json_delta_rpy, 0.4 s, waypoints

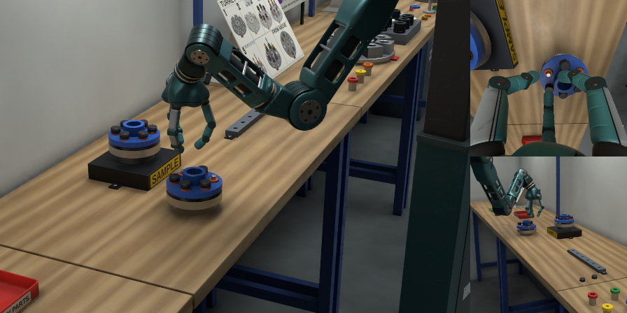R 370 316 131, 0 1 -100, -94 33 0, 35, tips 0 -26 153, 22 13 152, -23 13 152. Base. Camera -645 1513 760, 55 -74 -39, -80 -60 1

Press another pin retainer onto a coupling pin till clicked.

{"arm": {"position": {"x": 79.3, "y": -126.6, "z": 3.4}, "rotation": {"roll": -0.4, "pitch": 0.0, "yaw": -10.1}, "thumb": {"thumb_x": 0.0, "thumb_y": -0.1, "thumb_z": 0.0}, "index": {"index_x": -0.1, "index_y": 0.2, "index_z": -0.3}, "middle": {"middle_x": 0.7, "middle_y": -0.6, "middle_z": 0.0}}}
